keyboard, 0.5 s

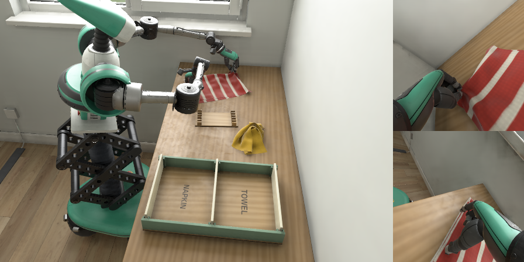R -24 958 1417, 4 100 -6, -42 7 90, 64, tips 15 -6 125, 15 103 124, 6 44 74, -10 40 66, -21 39 59. L 202 943 1591, 12 99 -1, -98 12 13, 0, tips 16 -50 120, 21 -58 126, 5 -46 121, -13 -49 121, -27 -51 110. Base. Camera 975, 0 66 75, 100 0 0

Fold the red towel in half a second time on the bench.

R> a5 r1 w10 k2 l1 x13 thumb 0 1 -1 index 0 -3 -1 middle 0 0 2 ring 0 0 1 little 0 0 2
